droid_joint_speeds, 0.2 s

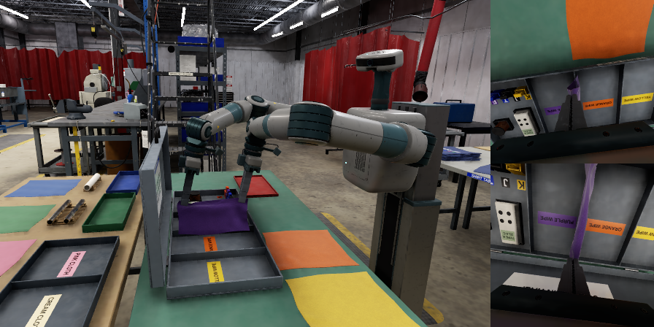R joints 102 -2 -112 53 -76 72 -128, 786 42 132, 21 0 -98, -1 100 0, 2. L joints 104 22 -102 110 -93 79 -91, 583 40 133, 21 0 -98, -1 100 0, 2. Torso joints 659. Base. Camera 777 1123 537, -18 -95 -24, -98 18 2

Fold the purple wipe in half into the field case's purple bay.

[-0.02, 0.17, -0.04, 0.21, -0.06, -0.09, 0.04, 0.97, -0.05, -0.17, -0.03, -0.11, -0.04, -0.04, 0.07, 0.97, -0.002, 0.000, 0.000, 0.00]
